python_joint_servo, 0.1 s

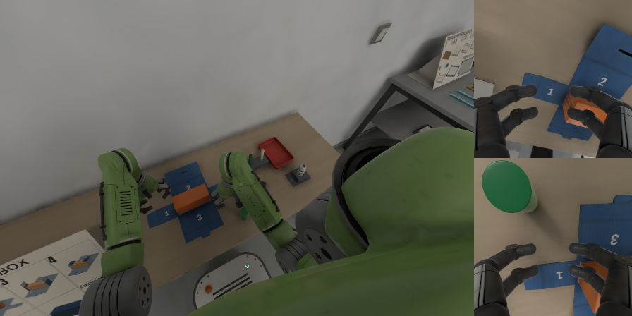R joints -8 -35 52 92 135 137 50, 366 -126 30, 0 12 -99, 2 99 12, 45, tips 18 -31 131, 18 30 131, -18 30 131, -18 -30 130. L joints -9 -25 87 41 135 130 -109, 469 127 82, -3 -4 -100, 32 -95 3, 44, tips 18 30 130, 18 -30 130, -18 -30 130, -18 30 130. Torso joints 718. Base. Camera 96 -32 753, 50 -25 -83, -45 -89 0
right.servo_j([-0.143, -0.608, 0.904, 1.603, 2.360, 2.399, 0.865])
right.gripper.move(0.045)
right.move_thumb(0.018, -0.031, 0.131)
right.move_index(0.018, 0.030, 0.131)
right.move_middle(-0.018, 0.030, 0.131)
right.move_ring(-0.018, -0.030, 0.130)
left.servo_j([-0.153, -0.441, 1.515, 0.712, 2.362, 2.269, -1.905])
left.gripper.move(0.044)
left.move_thumb(0.018, 0.030, 0.130)
left.move_index(0.018, -0.030, 0.130)
left.move_middle(-0.018, -0.030, 0.130)
left.move_ring(-0.018, 0.030, 0.130)
torso.move(0.718)
base.move(0.000, 0.000, 0.000)

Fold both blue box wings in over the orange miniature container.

right.servo_j([-0.086, -0.576, 0.930, 1.518, 2.328, 2.370, 0.811])
right.move_thumb(0.018, -0.030, 0.131)
right.move_index(0.018, 0.029, 0.131)
left.servo_j([-0.088, -0.554, 1.496, 0.827, 2.401, 2.227, -2.143])
left.move_thumb(0.018, 0.031, 0.130)
torso.move(0.716)
